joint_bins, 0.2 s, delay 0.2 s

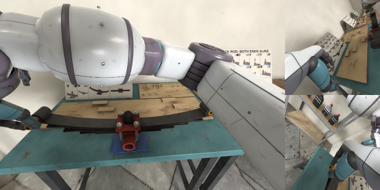R joints 134 3 -77 110 74 -76 18, 524 313 149, 31 -11 -95, 9 99 -9, 5, tips 21 39 153, 24 74 155, 9 54 82. L joints -20 98 70 94 129 -62 -43, 711 493 185, 17 -20 -97, -63 73 -26, 57, tips 21 -19 153, 30 -97 155, 6 -96 155. Torso joints 266. Base. Head -4 31. Camera 272 -6 388, 85 -6 -52, -7 -100 0

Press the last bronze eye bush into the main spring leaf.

128 128 128 127 128 128 127 0 128 128 128 128 128 128 128 129 128 128 128 128 128 128 128 128 121 128 128 128 128 128 128 128 128 128 128 128 128 128 128 128
